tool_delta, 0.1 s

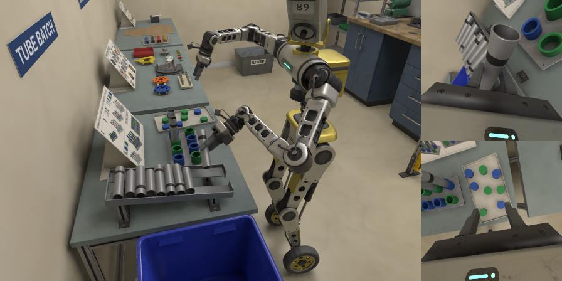R -103 598 1527, -41 91 -9, -20 0 98, 56. L -52 689 972, -79 53 -31, 32 78 53, 35. Base. Camera 1665, -2 55 83, 100 4 0

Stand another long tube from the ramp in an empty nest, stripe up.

L558502509493510472466 B500500500
